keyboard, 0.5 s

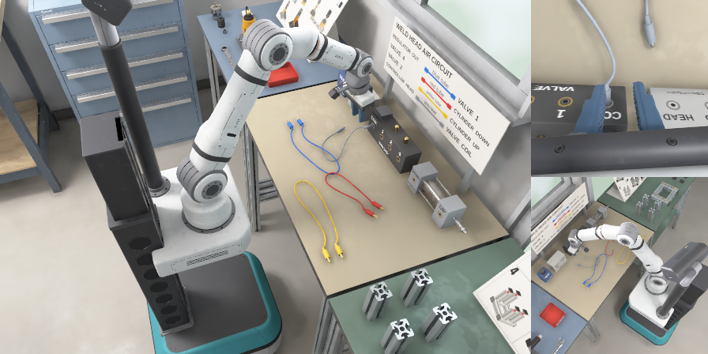R 303 963 1110, 17 98 8, -45 0 89, 28. Base. Camera 1059, -1 76 66, 100 1 0

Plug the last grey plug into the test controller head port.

> a42 f13 w14 q9
